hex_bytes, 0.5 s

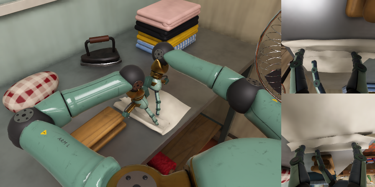R 14 503 533, -28 92 -29, 70 -1 -72, 83, tips 0 -50 96, 0 49 97. L 7 509 495, 19 96 20, -72 0 69, 83, tips 0 50 96, 0 -49 97. Camera 531, -1 65 76, 100 1 0

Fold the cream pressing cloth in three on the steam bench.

7C880C9087E380679E0008008008008008008008537A288F7F97A87DB000800800800800800800
